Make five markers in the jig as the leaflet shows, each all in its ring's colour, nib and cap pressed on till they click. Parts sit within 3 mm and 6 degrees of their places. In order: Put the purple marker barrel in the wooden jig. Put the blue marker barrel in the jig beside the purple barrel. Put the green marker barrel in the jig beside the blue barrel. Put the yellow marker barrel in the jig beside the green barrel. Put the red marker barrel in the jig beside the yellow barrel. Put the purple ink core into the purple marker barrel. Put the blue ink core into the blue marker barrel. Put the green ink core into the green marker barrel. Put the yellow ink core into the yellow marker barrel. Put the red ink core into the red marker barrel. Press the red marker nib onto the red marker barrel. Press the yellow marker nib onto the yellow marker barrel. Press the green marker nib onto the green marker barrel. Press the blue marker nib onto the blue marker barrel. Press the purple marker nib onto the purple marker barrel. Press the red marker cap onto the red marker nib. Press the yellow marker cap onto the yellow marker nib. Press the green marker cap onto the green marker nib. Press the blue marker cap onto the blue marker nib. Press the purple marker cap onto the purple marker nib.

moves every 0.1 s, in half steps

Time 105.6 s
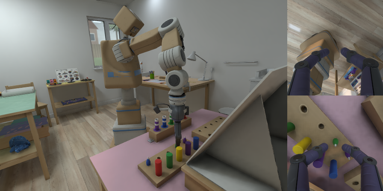C515 R532581372500600500514500599027t500478646i500522647e534476415 L565545594500600501591501459022t500520646i500480647e527458629

R498528504
R500514504t500505500i500495500
Rt500505500i500495500
Rt500505500i500495500
Rt500505500i500495500
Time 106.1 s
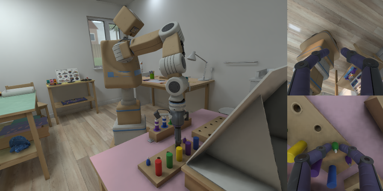C515 R532585373500600500514500599013t500485646i500515647e534480415 L565545594500600501591501459022t500520646i500480647e527458629

Rt500501500i500495500
Rt500503499i500494498
R498496500t500509496i500486494
R498480500t500515493i500479490
R500458504t500515493i500479490
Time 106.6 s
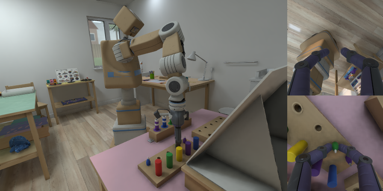C515 R532584373500600500514500599009t500487646i500513646e534479415 L565545594499600501591501459022t500520646i500480647e527458629

R499432518t500515493i500479490
R498416536
R500422562
R501436584
R502450602e513448591
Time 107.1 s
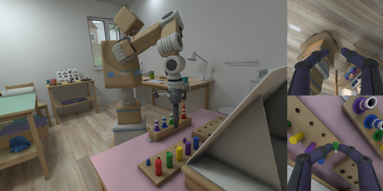C515 R532566385501600500514500599008t500488645i500513646e537464429 L565545594500600501591501459022t500520646i500480647e527458629

R502460606
R502468606
R504476598
R502490578
R501504550
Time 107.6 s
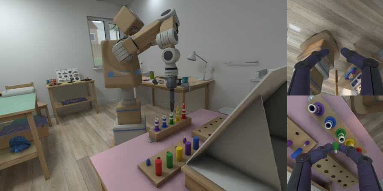C515 R534559410501600499514501599008t500488645i500513646e538456453 L565545594499600501591501459022t500520646i500480647e527457629

R497506522
hold
R498498500502500500500
hold
R500500500
